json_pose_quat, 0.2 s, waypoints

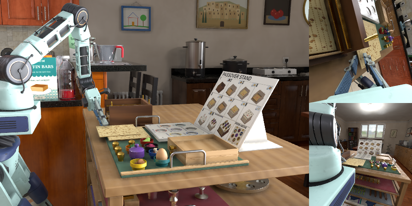R 372 143 34, 29 -73 -62, 2 -65 76, 23. Base. Camera 277 -1269 376, 22 96 -17, 97 -23 1
{"arm": {"position": [0.372, 0.143, 0.034], "rotation": [0.415, 0.898, 0.069, 0.127], "gripper": 0.023}, "base": [0.000, 0.000, 0.000]}

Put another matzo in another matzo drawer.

{"arm": {"rotation": [0.419, 0.896, 0.070, 0.126], "gripper": 0.000}}
